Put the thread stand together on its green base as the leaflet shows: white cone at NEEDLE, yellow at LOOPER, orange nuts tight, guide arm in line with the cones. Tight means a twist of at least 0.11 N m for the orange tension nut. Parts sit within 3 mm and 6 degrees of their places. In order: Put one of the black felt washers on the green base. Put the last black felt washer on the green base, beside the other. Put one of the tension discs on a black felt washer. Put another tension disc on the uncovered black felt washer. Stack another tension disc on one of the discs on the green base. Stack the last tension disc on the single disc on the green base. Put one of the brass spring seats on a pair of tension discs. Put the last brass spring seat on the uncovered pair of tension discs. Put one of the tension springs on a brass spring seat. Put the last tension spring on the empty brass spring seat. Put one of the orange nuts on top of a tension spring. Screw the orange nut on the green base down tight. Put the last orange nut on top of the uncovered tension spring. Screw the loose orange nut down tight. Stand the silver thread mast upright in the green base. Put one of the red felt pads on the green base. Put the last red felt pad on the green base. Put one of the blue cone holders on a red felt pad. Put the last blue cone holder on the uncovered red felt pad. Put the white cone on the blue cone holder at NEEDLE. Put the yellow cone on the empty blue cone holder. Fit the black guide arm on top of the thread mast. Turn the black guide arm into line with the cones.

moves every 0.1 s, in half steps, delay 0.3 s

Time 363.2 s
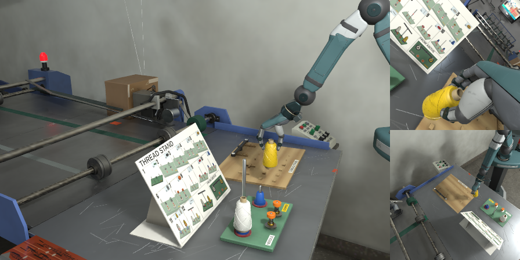C519 R568648618500600500407500536036t515519624i525570626m507570625e642522593

R459490399500476500500t503517497
R464502408498480501500
R473518435498486501500
R484528463
R494522483
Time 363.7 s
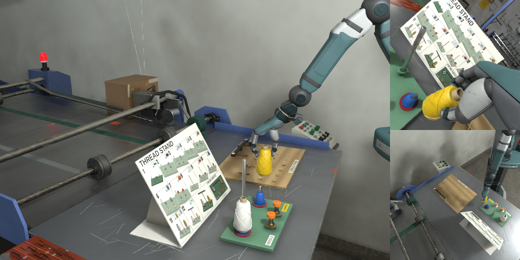C519 R558644592500600501401500513036t515519624i525570626m507570625e640522584

hold
hold
hold
hold
R499520502
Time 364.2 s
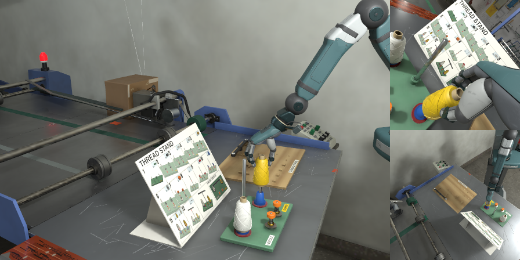C519 R554649583500600500400500507036t515519625i525570626m507570625e635525581

R499542502
R499560502
R498564501
R500556500
R500542500
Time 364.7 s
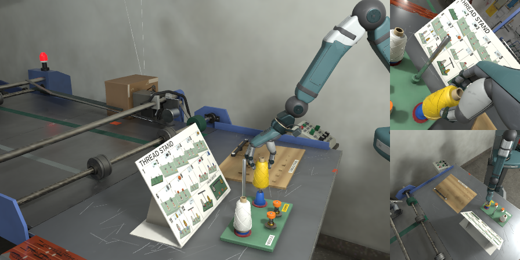C519 R554653583500600500400500507036t515519625i525570626m507570625e632527582

R500524500
hold
hold
Rt502513498i498492499m500495499
Rt501504500i499497500m500498500
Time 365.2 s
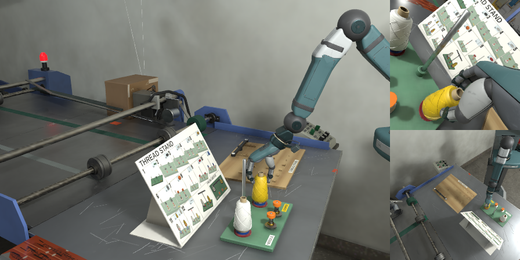C519 R554665583500600500400500507036t515519625i525570626m507569625e622534582

Rt500499500i500501500m500501500
Rt500497500i500503500m500503500
Rt500495500i500505500m500505500
Rt500490499i500513499m500513499
Rt500494500i500510499m500511500
Rt500497500i500506499m500507500
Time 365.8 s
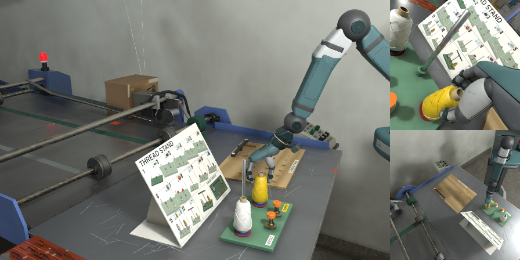C519 R554665583500600500400500507039t515517625i524572626m507571625e623534582

Rt500501500
hold
R501496502
R502470506
R500448516502502499500
R499456552504506501500
